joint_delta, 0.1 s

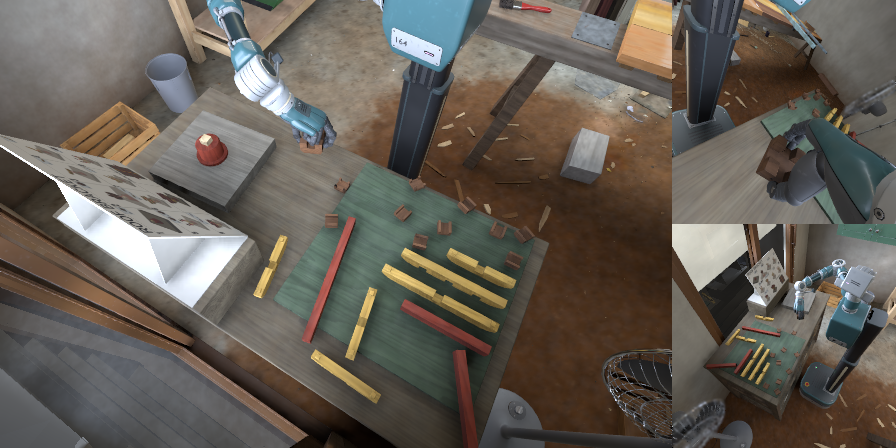R joints 89 59 -100 117 120 -64 -70, 373 -103 985, 0 1 -100, -48 88 1, 53, tips 15 13 124, 23 81 125, 7 81 125, -10 42 56, -22 41 51. Torso joints 741. Base. Camera 849 315 1707, -38 -28 -88, -58 81 0

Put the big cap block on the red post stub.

R512552512427538436437485t501515498i499492499m500491498r500500500l501499500 T502 B500500500
